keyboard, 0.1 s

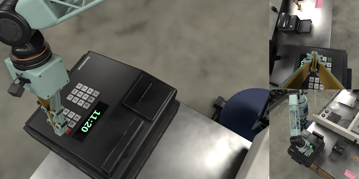R -201 801 269, 11 92 -38, -80 31 51, 0. Camera 1017, 1 90 44, 100 -1 0

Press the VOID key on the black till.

> d1 f4
